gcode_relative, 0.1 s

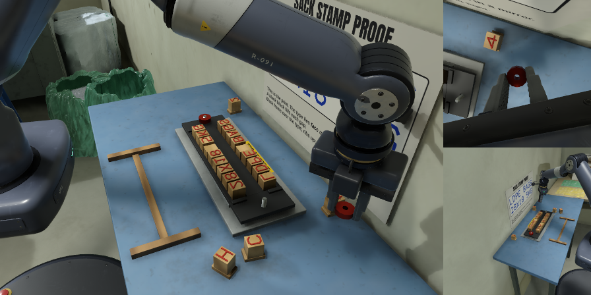R 639 -223 79, 13 12 -98, 71 -70 0, 27. Camera 387 -552 460, 15 80 -59, 98 -18 -1

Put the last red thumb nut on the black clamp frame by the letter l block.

G91 G1 X-10.6 Y7.5 Z0.0 A0.0 B0.0 C10.3 S15.6
